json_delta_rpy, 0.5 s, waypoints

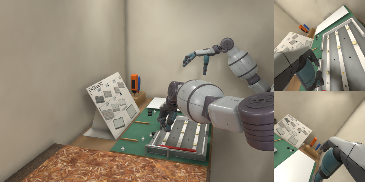R 585 -482 274, 38 3 -93, 92 8 38, 119, tips 21 -14 152, 30 130 154, 6 130 155. L 663 111 86, 19 10 -98, -50 87 0, 8, tips 24 -38 134, 26 -78 135, 9 -55 92. Base. Camera 444 1195 599, 30 -91 -28, -95 -31 -1

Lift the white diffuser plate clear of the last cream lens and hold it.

{"right": {"position": {"x": 0.2, "y": 0.0, "z": -0.4}, "thumb": {"thumb_x": -0.1, "thumb_y": 0.1, "thumb_z": 0.0}, "index": {"index_x": 0.0, "index_y": -0.1, "index_z": 0.0}, "middle": {"middle_x": 0.0, "middle_y": -0.1, "middle_z": 0.0}}, "left": {"position": {"x": 0.0, "y": 0.0, "z": 8.0}, "rotation": {"roll": -0.3, "pitch": 0.3, "yaw": 0.7}, "grip": 0.10, "thumb": {"thumb_x": 1.0, "thumb_y": 4.5, "thumb_z": 5.5}, "index": {"index_x": -1.0, "index_y": -7.0, "index_z": 8.0}, "middle": {"middle_x": -0.5, "middle_y": -0.5, "middle_z": 7.5}}, "base": {"forward": -0.8, "left": -0.7, "turn_left": 0.0}}
